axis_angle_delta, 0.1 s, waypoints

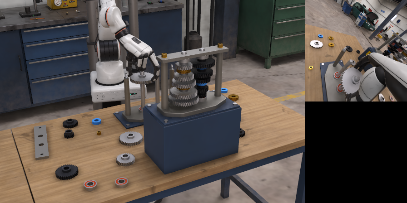R 465 130 1010, 0 -1 -100, 55 84 -1, 100, tips 21 7 177, 34 127 179, 9 128 178, -15 61 79, -32 60 72. Base. Camera 2159 -73 1676, -90 13 -43, 16 99 -2

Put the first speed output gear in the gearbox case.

position: 0.0 0.0 0.0; rotation: 0.40 -0.68 -0.61 0.8; gripper: 8.5; thumb: 0.3 3.8 -0.3; index: -0.2 -1.8 0.0; middle: 0.0 -2.0 -0.2; ring: 0.0 0.0 0.0; little: 0.1 0.0 0.0
base: 0.0 0.0 0.0
